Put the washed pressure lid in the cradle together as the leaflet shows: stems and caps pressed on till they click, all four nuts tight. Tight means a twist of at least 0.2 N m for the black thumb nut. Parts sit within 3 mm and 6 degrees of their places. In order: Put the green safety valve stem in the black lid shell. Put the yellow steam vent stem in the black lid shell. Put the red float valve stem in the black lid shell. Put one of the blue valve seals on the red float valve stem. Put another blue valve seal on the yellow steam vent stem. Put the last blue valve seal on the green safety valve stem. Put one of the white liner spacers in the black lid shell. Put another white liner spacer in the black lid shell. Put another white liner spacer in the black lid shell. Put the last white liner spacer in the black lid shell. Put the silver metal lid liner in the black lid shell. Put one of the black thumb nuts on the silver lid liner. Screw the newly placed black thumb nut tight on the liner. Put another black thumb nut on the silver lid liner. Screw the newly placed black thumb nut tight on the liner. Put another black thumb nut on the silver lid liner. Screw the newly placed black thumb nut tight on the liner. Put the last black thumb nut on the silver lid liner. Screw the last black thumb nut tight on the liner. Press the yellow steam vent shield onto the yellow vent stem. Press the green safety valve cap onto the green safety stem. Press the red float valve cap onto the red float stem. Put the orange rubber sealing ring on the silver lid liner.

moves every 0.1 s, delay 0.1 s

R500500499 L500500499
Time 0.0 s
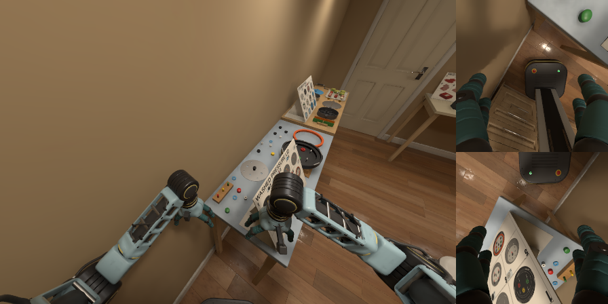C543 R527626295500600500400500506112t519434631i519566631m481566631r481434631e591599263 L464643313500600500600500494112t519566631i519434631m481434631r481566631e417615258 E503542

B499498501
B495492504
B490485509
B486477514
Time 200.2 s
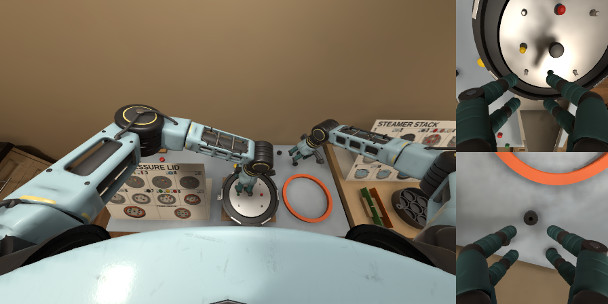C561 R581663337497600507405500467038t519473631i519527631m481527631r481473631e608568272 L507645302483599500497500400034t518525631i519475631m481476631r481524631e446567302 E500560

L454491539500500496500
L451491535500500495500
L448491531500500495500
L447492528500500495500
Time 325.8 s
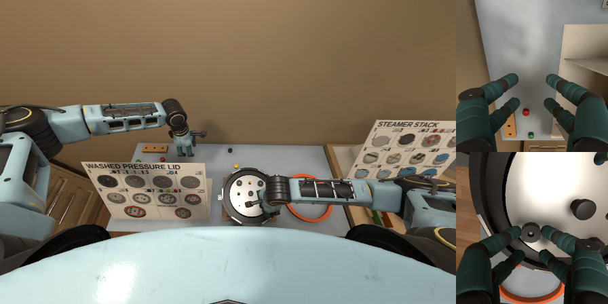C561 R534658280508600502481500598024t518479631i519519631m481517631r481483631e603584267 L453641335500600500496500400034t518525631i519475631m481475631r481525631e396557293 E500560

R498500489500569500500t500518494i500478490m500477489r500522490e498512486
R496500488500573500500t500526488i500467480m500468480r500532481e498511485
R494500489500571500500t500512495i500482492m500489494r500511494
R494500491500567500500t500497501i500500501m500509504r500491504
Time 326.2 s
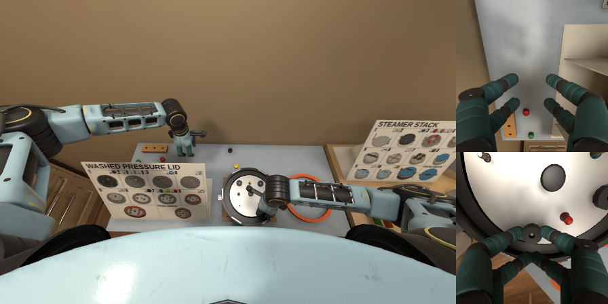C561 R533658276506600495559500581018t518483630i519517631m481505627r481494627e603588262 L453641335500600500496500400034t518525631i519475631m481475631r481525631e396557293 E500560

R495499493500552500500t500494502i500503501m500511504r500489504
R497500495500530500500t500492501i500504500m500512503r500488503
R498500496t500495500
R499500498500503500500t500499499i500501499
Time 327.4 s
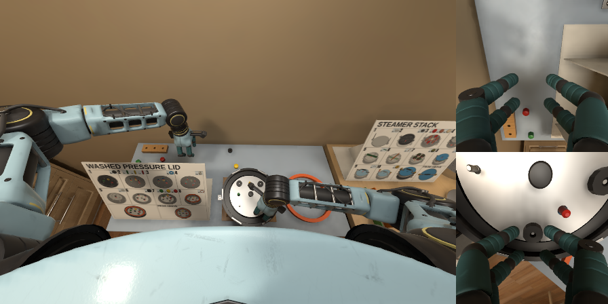C561 R533658276507600495557500582030t518477631i519523631m481519630r481481630e602589260 L453641335500600500496500400034t518525631i519475631m481475631r481525631e396557293 E500560

R503500509500429500500t500505500i500495500m500498501r500502501e501488517
R501501508500434500500e500489515
R500501505t500505500i500495500m500495500r500505500
R501501500500500500500t500502499i500497499m500497499r500504499
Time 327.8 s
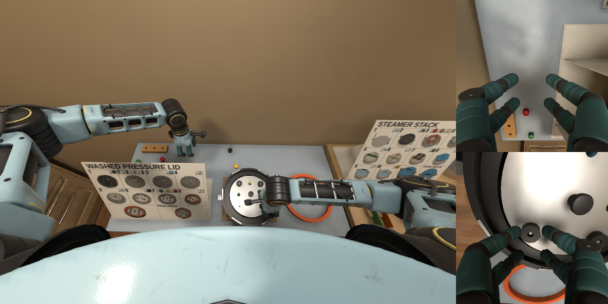C561 R534658279508600501486500599025t518479631i519520631m481519631r481481631e603585266 L453641335500600500496500400034t518525631i519475631m481475631r481525631e396557293 E500560

R501501495500537500500t500510496i500485494m500486494r500515494
R500500491500560500500t500520491i500472486m500473486r500527486
R498500489500569500500t500525488i500466481m500469481r500531481e499511485
R496499489500573500500i500467481m500478486r500522486e498511485
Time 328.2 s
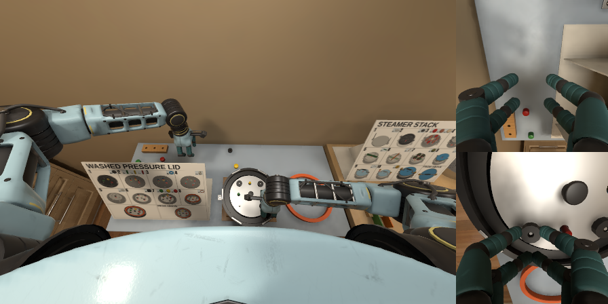C561 R534658278508600498519500598019t518481630i519516630m481506626r481495626e603586264 L453641335500600500496500400034t518525631i519475631m481475631r481525631e396557293 E500560

R493499490500571500500t500512496i500482492m500489494r500511494e498511485
R492499492500567500500t500499500i500500499m500501500r500499500e498511484
R494499494500541500500t500497500i500502500m500503500r500497500
R499498498500501500500t500495500i500503500m500504500r500496500
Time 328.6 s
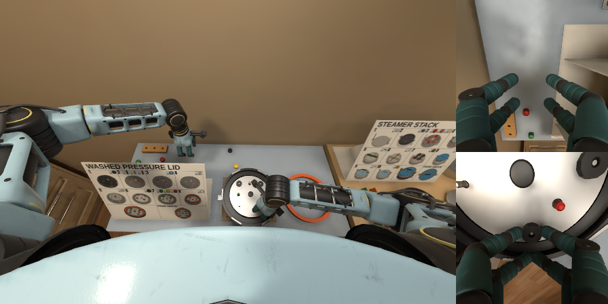C561 R532658275504600493585500552022t518481630i519519630m481507627r481494627e602590259 L453641335500600500496500400034t518525631i519475631m481475631r481525631e396557293 E500560

R504498502500463500500i500502500m500503500r500497500
R507499505500440500500t500499500
R507499508500430500500t500501500e502487518
R505500509500427500500m500503501r500497501e501486520
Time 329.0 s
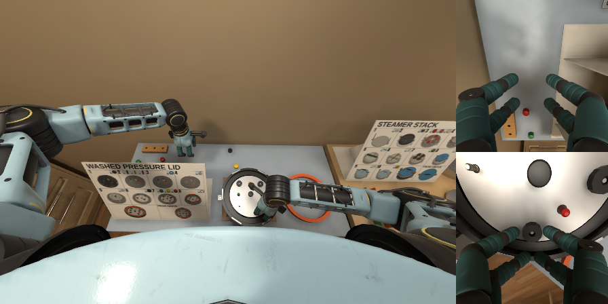C561 R534658276507600495557500582028t518477630i519522631m481510627r481490627e602589260 L453641335500600500496500400034t518525631i519475631m481475631r481525631e396557293 E500560

R502500510500429500500t501503501i500496500m500507504r500493504
R500501509500434500500r500493504
Rt501503501m500503503r500497503
R501501499500500500500t500501500i500501500m500503501r500498501
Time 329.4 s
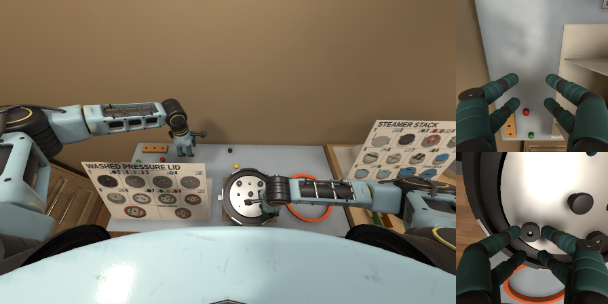C561 R534658279508600501486500599024t519479631i519519631m481515630r481485630e603585266 L453641335500600500496500400034t518525631i519475631m481475631r481525631e396557293 E500560

R501501494500537500500t500510496i500487495m500488495r500513495
R500501491500560500500t500519492i500473487m500474487r500526487e499510488
R498500489500570500500t500524488i500465480m500468480r500532480e498511487
R496499489500573500500t500522490m500477486r500522485
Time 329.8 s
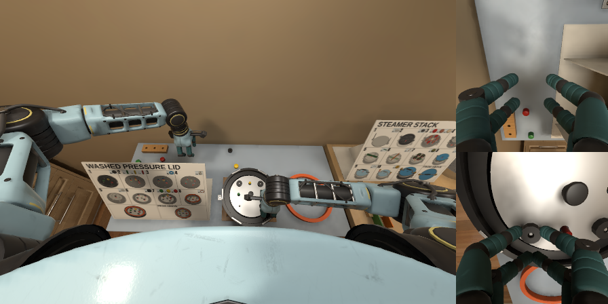C561 R534658278508600498519500598019t519481630i519516630m481506626r481495627e603586264 L453641335500600500496500400034t518525631i519475631m481475631r481525631e396557293 E500560

R494499489500571500500t500511496i500482493m500489494r500511494
R493499491500566500500t500499500i500501500m500501500r500499500
R495499493500541500500t500497501i500503500m500503501r500497501
R500498497500501500500t500495501i500504500m500505501r500496501
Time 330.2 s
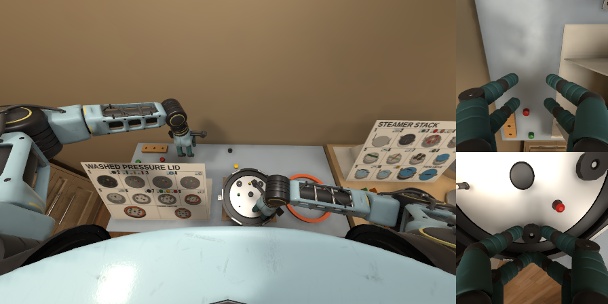C561 R532658275504600493585500553021t519481630i519519630m481507627r481494627e602590258 L453641335500600500496500400034t518525631i519475631m481475631r481525631e396557292 E500560

R504498501500463500500r500497500e502492512
R506498505500440500500t500499500m500502500e502488518
R505499508500430500500e501487519
R504499509500427500500m500507502r500491502e501487518
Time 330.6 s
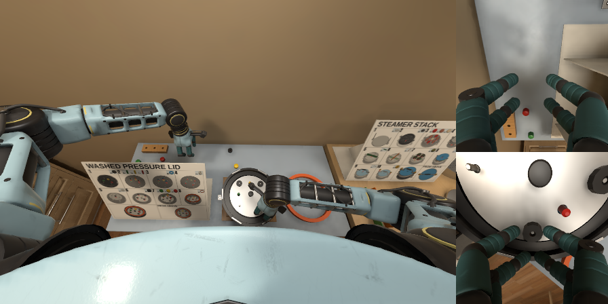C561 R533657276507600495557500582028t519478630i519522630m481511627r481491627e603589260 L453641335500600500496500400034t518525631i519475631m481475631r481525631e396557293 E500560

R502500509500429500500t499503501i500496501m500506504r500492504e500488517
R500501508500434500500e500489516
Rt500498500i500496500m500501502r500499502
R500501500500500500500t500502499i500497499m500498500r500501500
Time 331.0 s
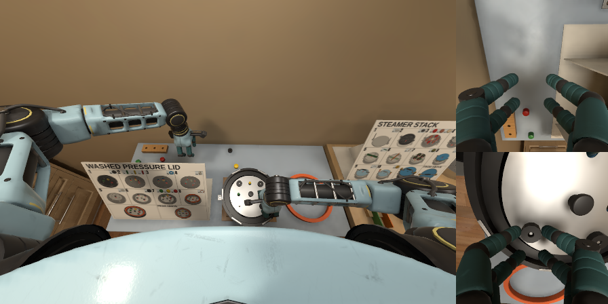C561 R534658279508600502478500598024t518479631i519519631m481516631r481483631e603585266 L453641335500600500496500400034t518525631i519475631m481475631r481525631e396557293 E500560

R501501494500537500500t500512496i500484494m500484494r500516494
R500501490500560500500t500522491i500471485m500472485r500528485
R498500488500569500500t500525488i500466480m500470480r500531481
R496499489500573500500m500478485r500522485e498512484
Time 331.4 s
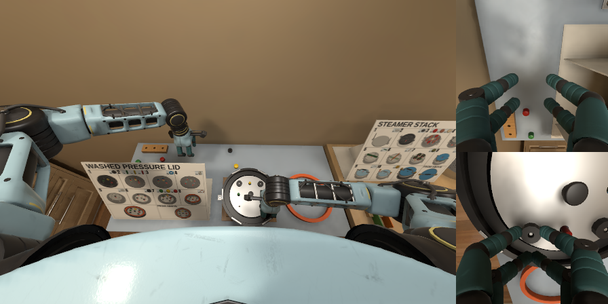C561 R534658278508600499519500598019t518481630i519516630m481505627r481494627e603586264 L453641335500600500496500400034t518525631i519475631m481475631r481525631e396557293 E500560

R493499490500571500500t500512496i500481492m500489494r500511494e498511485
R492499491500567500500t500499501i500499500m500501501r500500501e497510486
R492499493500552500500t500497501i500502500m500503501r500497501
R495499495500530500500t500495500i500503499m500504500r500496500
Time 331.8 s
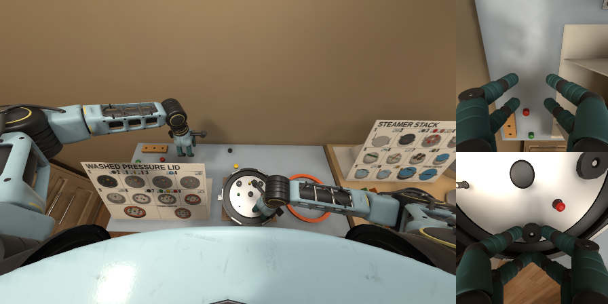C561 R532658275505600493586500552022t518481630i519519631m481506627r481493627e602590258 L453641335500600500496500400034t518525631i519475631m481475631r481525631e396557293 E500560

R497500497t500495500i500502500m500504500r500496500
R499500498500503500500t500499500
hold
Rt500502500i500499499
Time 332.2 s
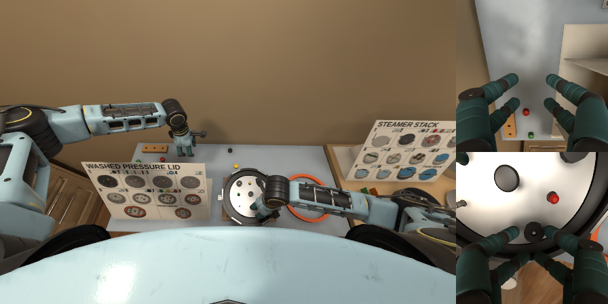C561 R531658274503600492593500536029t518477630i519522631m481510628r481489628e602592257 L453641335500600500496500400034t518525631i519475631m481475631r481525631e396557293 E500560

R501499500500489500500
R504498502500470500500
R506498504500450500500
R507499506500437500500
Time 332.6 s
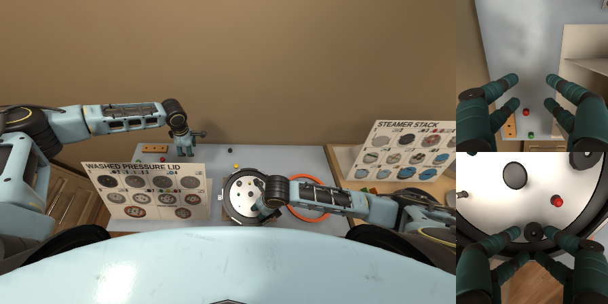C561 R532658275505600493584500554028t518479630i519522630m481511628r481489628e602591258 L453641335500600500496500400034t518525631i519475631m481475631r481525631e396557293 E500560

R506500508500430500500e503487518
R504500509500428500500m500501500r500498500e502486520
R502500509500429500500t500503501i500497501m500506504r500494504e501486519
R500501509499434500500
